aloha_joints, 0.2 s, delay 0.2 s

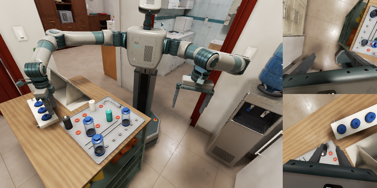R joints 96 48 -107 78 -84 79 -90, 689 -409 152, 0 -1 -100, -88 -48 0, 52. L joints 95 55 -79 103 -84 104 -131, 587 346 296, 0 0 -100, 0 -100 0, 128. Torso joints 751. Base. Camera 1125 201 727, -79 -15 -60, -24 97 8
[1.654, 0.953, -1.382, 1.789, -1.466, 1.809, -2.288, 1.00, 1.684, 0.845, -1.859, 1.370, -1.464, 1.383, -1.566, 0.41, 0.751, 0.000, 0.000, 0.000]

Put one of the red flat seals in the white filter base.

[1.667, 0.955, -1.402, 1.790, -1.462, 1.798, -2.289, 1.00, 1.657, 0.674, -1.845, 1.385, -1.465, 1.368, -1.511, 0.36, 0.752, 0.000, 0.000, 0.000]
